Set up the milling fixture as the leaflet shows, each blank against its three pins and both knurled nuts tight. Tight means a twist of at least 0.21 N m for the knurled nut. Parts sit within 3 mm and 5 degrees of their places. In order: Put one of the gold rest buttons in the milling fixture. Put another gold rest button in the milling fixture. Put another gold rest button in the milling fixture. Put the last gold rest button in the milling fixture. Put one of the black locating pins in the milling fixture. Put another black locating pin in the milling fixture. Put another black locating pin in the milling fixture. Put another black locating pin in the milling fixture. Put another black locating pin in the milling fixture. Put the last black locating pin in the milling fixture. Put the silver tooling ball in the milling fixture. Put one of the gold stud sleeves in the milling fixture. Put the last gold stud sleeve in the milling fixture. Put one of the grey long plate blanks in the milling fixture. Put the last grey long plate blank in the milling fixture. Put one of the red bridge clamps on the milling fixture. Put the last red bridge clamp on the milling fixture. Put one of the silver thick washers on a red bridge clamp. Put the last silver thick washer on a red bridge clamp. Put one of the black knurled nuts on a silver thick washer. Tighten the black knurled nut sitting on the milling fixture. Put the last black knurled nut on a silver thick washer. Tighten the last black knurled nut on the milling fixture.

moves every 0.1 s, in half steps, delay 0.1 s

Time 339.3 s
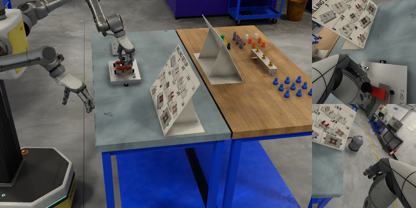C532 R419702572500600500593500464104t509490633i525612635m506613635r489613631e321647534 L453731728487598515432480571020t515469634i526432635m507432635r489453560e391649805

L496500499498604500500t501477492i498510496m500509496e523540484
L494500499498608500500t501475492i498511497m500510496
L494500499498612500500t501474490i498512496m500511495
L494500499500614502500t502472490i498514496m499512495
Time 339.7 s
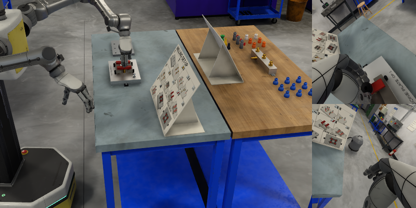C532 R419702572500600500593500464104t509490633i525612635m506613635r489613631e321647534 L453731728501598519500481598020t516468634i526432635m507432635r489453560e396657801

L492502502500614502500t501473490e544534444
L492502502500614502500t501473490e539522441
L493502504500614502500t501474490i497513495e537518440
L493502504502614501500t501475491i497512496m500511496e536514438
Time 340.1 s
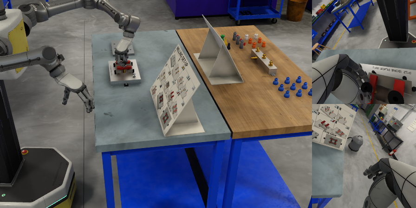C532 R419702572500600500593500464104t509490633i525612635m506613635r489613631e321647534 L453731728515598512572481567019t516468634i526432635m506432635r489453560e403661791

L495502505502614501500t501476492i498511496m500510496e529500441
L495502505502614501500t501476492i498511496
L497502505502596501500t500476492
L497502505502554501500t500476492m500509496
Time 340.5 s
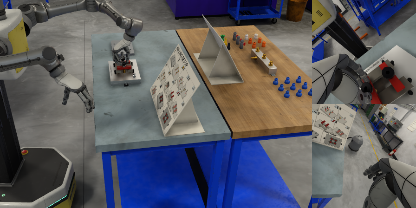C532 R419702572500600500593500464104t509490633i525612635m506613635r489613631e321647534 L453731728519598498598481494020t515468634i526432635m506432635r489453560e407662782

Lt500476492
Lt500476491
L497500503500500500500t500475491
L496500501500498500500t500485496i499507498m500506498
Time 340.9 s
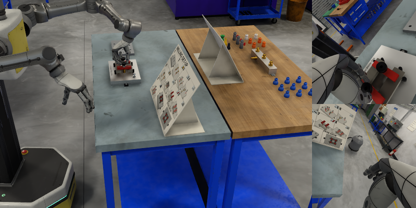C532 R419702572500600500593500464104t509490633i525612635m506613635r489613631e321647534 L453731729519598496596481479020t516468634i526432635m506432634r489453560e408662782

L496502501500494500500t500498500i500501500m500501500
L496498501500472500500t500501500i500499500m500499500e500498500
L496490499500430500500
L497486497500396500500t500500499i500499500m500499500e484488529
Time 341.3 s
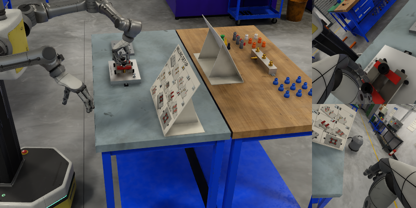C532 R419702572500600500593500464104t509490633i525612635m506613635r489613631e321647534 L453731728519598501598481503023t515471634i526431635m506431635r489453560e407661783

L500490498498380500500i500499500m500499500e482488537
L501494498498378500500t499504500i500496500m500496500e476488545
L501498498498378500500t499506500i500493500m500493500r500502504
L502498500498378499500i500494500r500501505e464478554
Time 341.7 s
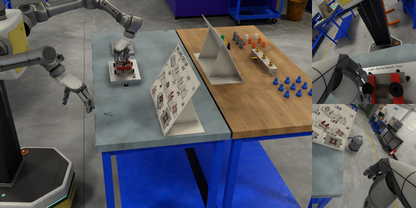C532 R419702572500600500593500464104t509490633i525612635m506613635r489613631e320647534 L453730728512598516561480576030t515473634i526427635m506427635r489454561e401658793

L502498501498378499500t500503500m501496500r500501506
L502496501496380499500r500501506e461462544
L502496501496386499500
L502496501498388499500r500502504
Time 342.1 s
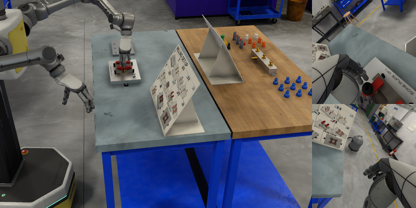C532 R419702572500600500593500464104t509490633i525612635m506613635r489613631e321647534 L454730728496598520482480596037t514476634i526423635m507423635r489456569e394650802

L500498502498394499500r500501502
L500498502497398497500
L499498502500394498500e495516512
L499498504500384498500
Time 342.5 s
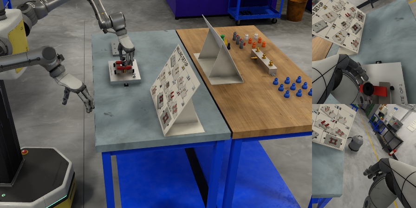C532 R419702572500600500593500464104t509490633i525612635m506613635r489613631e321647534 L454730728483598511420480557037t514476634i526423635m507423635r489457571e390647805

L499500506500378498500
L499498504500378498500
L499498504501380498500e536502454
L497498505502380500500
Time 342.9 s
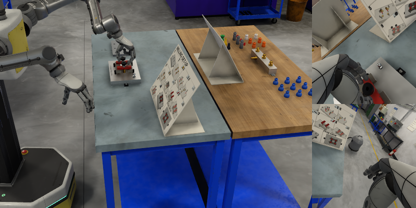C532 R419702572500600500593500464104t509490633i525612635m506613635r489613631e321647534 L454730729481598494405480475037t514476634i526423635m507423635r489457571e395650801

L495498505502378500500e542496436
L493498506502378501500
L495502503502378501500e541500430
L492510502502380501500e538494427
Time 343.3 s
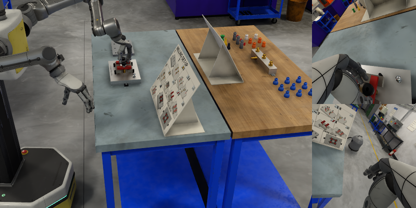C532 R419702572500600500593500464104t509490633i525612635m506613635r489613631e321647534 L454730729492598481459479411037t514476634i526423635m507423635r489457571e402650789

L494510501504414501500
L496504501504462501500
hold
hold
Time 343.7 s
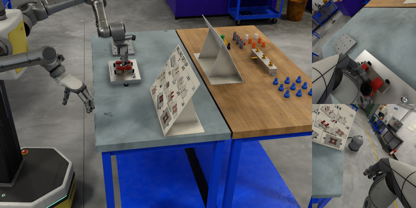C532 R419702572500600500593500464104t509490633i525612635m506613635r489613631e321647534 L453732729499598481496481402037t514476634i526423635m507423635r489457571e405649783

L497498503500500500500
hold
Lt500499500i500501500m500502500
Lt501495501i500505501m500505501
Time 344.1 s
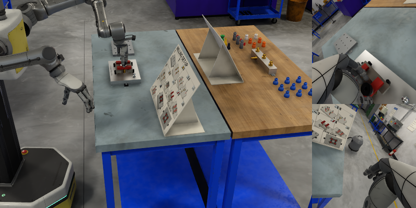C532 R419702572500600500593500464104t509490633i525612635m506613635r489613631e321647534 L453732729499598481496481402036t514476634i526423635m507423635r489457571e405649783

Lt501492501i500508501m500508501
Lt501491500i500505500m500505500
Lt500500499i500505500m500506500
Lt500494499i499504499m500503499
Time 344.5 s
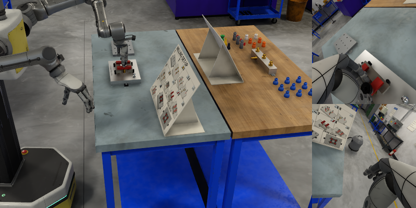C532 R419702572500600500593500464104t509490633i525612635m506613635r489613631e321647534 L453732729499598481496481402025t515472634i526431636m507430636r489457571e405649783

Lt502481494i498510497m499509496r500500498
Lt504467488i497515494m499514493r500500497
L499498502500512500500t504464486i498516494m499515493r500500497
L500498502500554500500t504465486i498516494m499515493r500500497
L502498501498594500500t503467487r500500497
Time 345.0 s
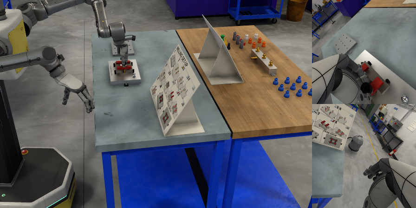C532 R419702572500600500593500464104t509490633i525612635m506613635r489613631e321647534 L453732729497598481488481403021t515469634i526433635m506432635r489457568e404649784

L502498501498610499500t503469488i497514495m500514494r500500497e473498550
L502498501498614499500t502471489m500513494r500499497
L502498500500614498500t502473490i498512496m500512495r500499497
L501498498500614498500t502475492m500511496r500499497e466504554
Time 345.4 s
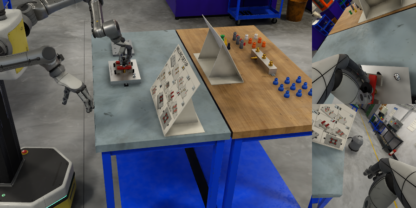C532 R419702572500600500593500464104t509490633i525612635m506613635r489613631e321647534 L454732729484598489422480440021t515469634i525433635m506432635r489456564e398649795

L500498498498614499500t501476492i498511497m501510496
L500498498498614499500t501477493i498510497r500499498
L498498499498614499500t501478493m500510496e475498531
L498500499498614500500t501479493r500499499
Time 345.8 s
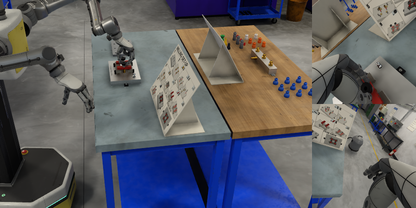C532 R419702572500600500593500464104t509490633i525612635m506613635r489613631e321647534 L454732728481598504403480516021t515470634i526433635m507432635r489455561e392649804

L498500499496610501500t501479493m499509496r500499499
L496498499496604501500t501477493m500510496
L496498499498600499500t501475492i498512496m500511496
L496500499498600499500t501473491i498513496m500512495e520540489
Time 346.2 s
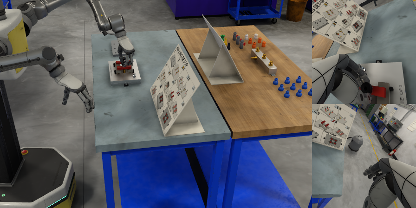C532 R419702572500600500593500464104t509490633i525612635m506613635r489613631e321647534 L453732728489598516443480580021t515469634i526433635m507432635r489454560e391648804

L494498501498604500500t501473491
L494500501500610502500t501474491
L494500501500614502500t501476492
L494500501500614502500t501477492i497512495m499512495e542534446
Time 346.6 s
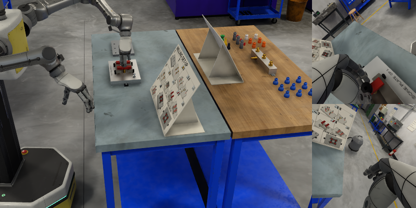C532 R419702572500600500593500464104t509490633i525612635m506613635r489613631e321647534 L453732728504598519514481597020t515469634i526432635m507431635r489454560e397657799

L493500504500614502500t500477493i497512496m499511496
L493500504500614502500t500477493e539520439
L495500503500614502500t500476492m500512495e536516438
L495500505502614501500t500476492m500511496e532504439
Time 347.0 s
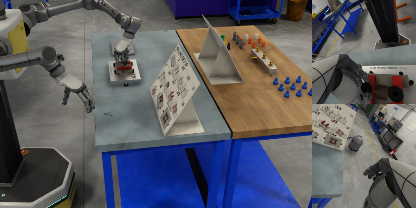C532 R419702572500600500593500464104t509490633i525612635m506613635r489613631e321647534 L453732728516598510581481556021t515469634i526433635m506432635r489454560e404661789

L495500505502614500500t500476492e526496446
L497500505502614500500t500477492
L497500505502582500500t500477492i498511496m500510496
L497500503502538501500t500477493
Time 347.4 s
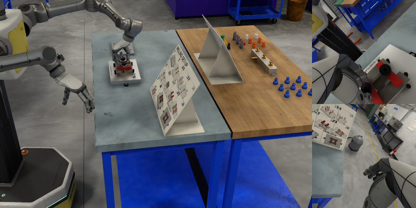C532 R419702572500600500593500464104t509490633i525612635m506613635r489613631e321647534 L453732729519598495596480480021t515469634i526433635m506432635r489454560e407661782

Lt500478493
Lt500477492
Lt499479493i499510497m500509496
L496500501500496500500t500490498i499504499m500504499
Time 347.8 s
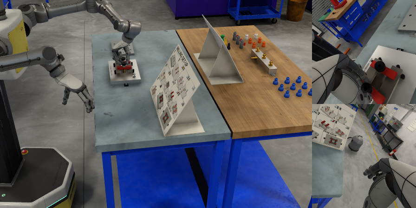C532 R419702572500600500593500464104t509490633i525612635m506613635r489613631e321647534 L453732729518598494594481472021t515470634i525433635m506432635r489454560e408661781

L496500501500488500500t500500501i499500500m500500501
L498494500500458500500t500501500i499499500m500499500
L498486499500420500500i500499500m500499500e493492514
L499486496500394500500t500500499i500499500m500499499e486486526
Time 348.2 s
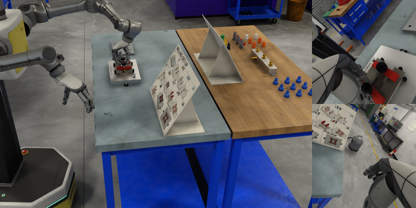C532 R419702572500600500593500464104t509490633i525612635m506613635r489613631e321647534 L453731729519598498598481492024t515471635i525431635m506431635r489454560e407661783

L499490496500386500500t500502500i500498500m500498500e482488535
L500496498498386500500t499505500i500494500m500494500r500501502e476492545
L502498500498386499500i500493500m500493500r500501505
L502498501498388499500r500502508e467482551
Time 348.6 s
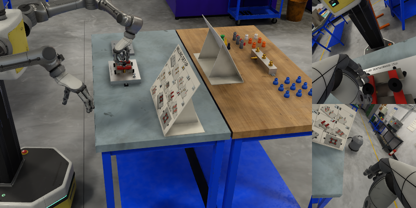C532 R419702572500600500593500464104t509490633i525612635m506613635r489613631e320647534 L453730728514598513573481566031t514474634i525427635m506427635r489454561e402658792

L502498501498388499500r500502507
L502496500498386499500r500501505e465464542
L502496501498388499500r500501503
L502496501498390499500r500500502
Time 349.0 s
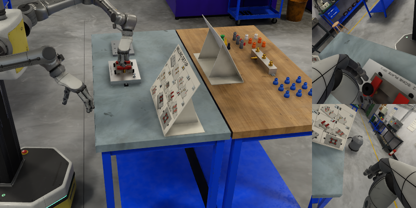C532 R419702572500600500593500464104t509490633i525612635m506613635r489613631e320647534 L453730728500598520501480598036t514476634i525423635m506423635r489456569e395650801

L501498504498394499500
L501498504498396499500r500500501e482464509
L501498504499398496500
L499498502500398498500
